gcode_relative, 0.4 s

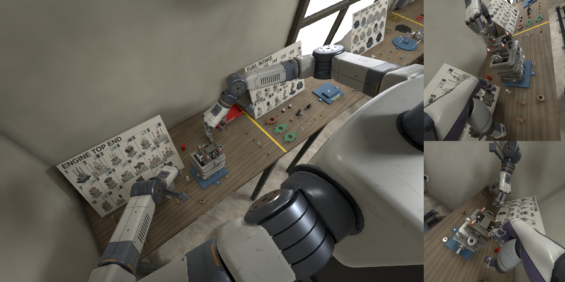R 494 43 228, 0 0 -100, -4 100 0, 25, tips 15 19 124, 15 74 126, 7 44 74, -10 40 66, -21 39 60. L 417 297 169, 0 0 -100, -67 74 0, 81, tips 15 2 124, 24 -95 125, 6 -95 125, -10 -40 66, -21 -39 59. Base. Camera 88 344 950, 44 -31 -84, -58 -82 0

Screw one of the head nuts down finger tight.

T1 G91 G1 X-9.5 Y-7.3 Z0.4 A0.0 B0.0 C0.0 S24.7
T1 M100 (index) 0.6 -0.2 -1.0
